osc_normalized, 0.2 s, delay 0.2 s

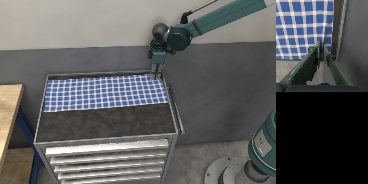R 716 -380 25, 0 -2 -100, 0 -100 2, 10. Camera 963 621 1014, -10 -66 -74, -99 11 4

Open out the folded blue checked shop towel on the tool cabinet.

[-0.001, 0.033, 0.002, 0.000, 0.000, 0.000, 0.93]
